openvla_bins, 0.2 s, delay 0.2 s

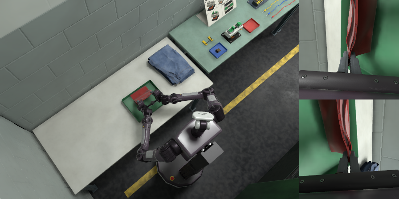R 21 -63 2266, -52 -32 79, -37 -75 -55, 4. L -102 22 2236, -41 -40 82, 35 76 54, 4. Base. Camera 2206, 1 -36 -93

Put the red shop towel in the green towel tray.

131 132 130 128 128 128 0 131 131 130 127 129 126 0 128 128 128
